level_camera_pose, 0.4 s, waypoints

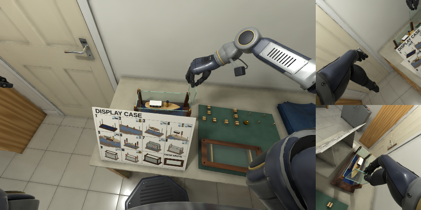R 158 451 409, -6 100 2, -99 -6 10, 0, tips 14 38 124, 24 51 126, 6 54 125, -10 41 59, -21 40 54. L -453 309 214, 8 98 19, -36 21 -91, 96, tips 15 12 123, 21 -106 124, 4 -106 125, -13 -107 122, -28 -104 102. Base. Head -9 56. Camera 1541, 0 83 55, 100 0 0
R540613352494600502401494510000t500500500i500500500m500500500r500500500l500500500 L387577304508598519464521409096t500500500i500500500m500500500r500500500l500500500 B500500500 E500500

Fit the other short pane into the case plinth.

R539616352494600506400494505000t500507498i499496499m500498499 E501499
